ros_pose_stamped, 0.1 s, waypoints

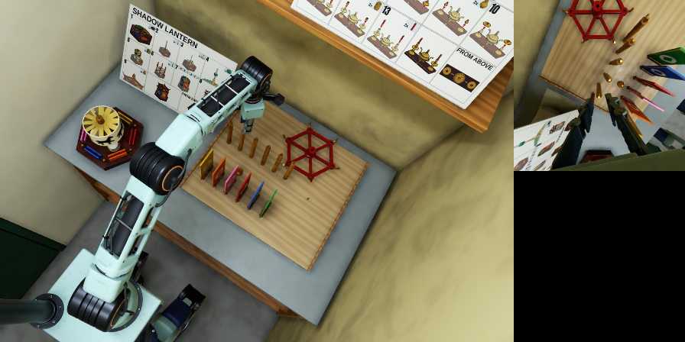R 677 -9 219, -1 0 -100, -71 -71 1, 30. Base. Camera 155 -225 1321, 34 8 -93, 52 -84 12
pose: {position: {x: 0.6770, y: -0.0093, z: 0.2188}, orientation: {x: 0.924, y: -0.383, z: -0.003, w: 0.003}}
gripper: {position: 0.0298}
base: {forward: 0.0000, left: 0.0000, turn_left: 0.000}

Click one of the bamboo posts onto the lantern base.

pose: {position: {x: 0.6780, y: -0.0103, z: 0.2193}, orientation: {x: 0.926, y: -0.377, z: 0.000, w: 0.002}}
base: {forward: -0.0013, left: 0.0512, turn_left: -0.001}
